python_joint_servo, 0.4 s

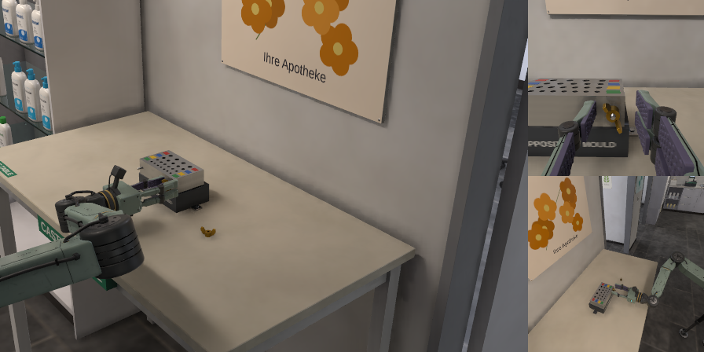R joints 32 104 -105 116 5 -81 -71, 878 172 79, 100 -1 -1, -1 -100 0, 46. Torso joints 556. Base. Camera 35 -1070 837, 62 65 -44, 74 -68 4
arm.servo_j([0.560, 1.822, -1.824, 2.016, 0.089, -1.413, -1.240])
arm.gripper.move(0.046)
torso.move(0.556)
base.move(0.000, 0.000, 0.000)

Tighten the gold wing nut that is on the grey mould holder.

arm.servo_j([0.543, 1.806, -1.840, 2.001, 0.058, -1.424, -1.229])
